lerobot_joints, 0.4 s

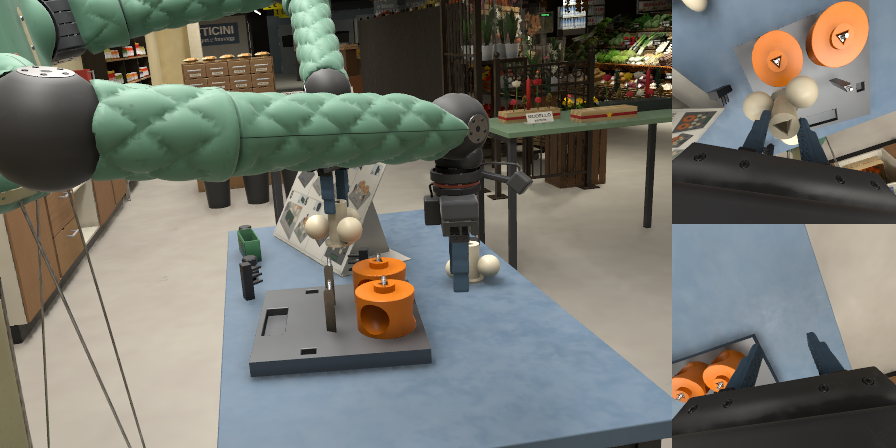R joints 75 38 -85 80 -101 83 -139, 908 -245 1018, 0 0 -100, 2 -100 0, 62. L joints 103 30 -123 111 91 -62 53, 696 68 1047, 0 0 -100, -41 -91 0, 37. Torso joints 860. Base. Camera 870 -1137 1354, -14 95 -27, 99 12 -8
{"right_j1.pos": 75.0, "right_j2.pos": 38.4, "right_j3.pos": -84.9, "right_j4.pos": 80.4, "right_j5.pos": -101.3, "right_j6.pos": 83.4, "right_j7.pos": -139.2, "right_grip.pos": 57, "left_j1.pos": 102.7, "left_j2.pos": 30.4, "left_j3.pos": -122.6, "left_j4.pos": 110.7, "left_j5.pos": 91.0, "left_j6.pos": -61.9, "left_j7.pos": 53.1, "left_grip.pos": 34, "t1.pos": 859.9, "forward.pos": 0.0, "left.pos": 0.0, "turn_left.pos": 0.0}

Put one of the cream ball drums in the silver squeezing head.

{"right_j1.pos": 75.0, "right_j2.pos": 38.4, "right_j3.pos": -84.9, "right_j4.pos": 80.5, "right_j5.pos": -101.3, "right_j6.pos": 83.4, "right_j7.pos": -139.1, "right_grip.pos": 57, "left_j1.pos": 103.1, "left_j2.pos": 29.5, "left_j3.pos": -122.8, "left_j4.pos": 113.0, "left_j5.pos": 89.9, "left_j6.pos": -61.6, "left_j7.pos": 55.9, "left_grip.pos": 25, "t1.pos": 858.5, "forward.pos": 0.1, "left.pos": 0.0, "turn_left.pos": 0.0}
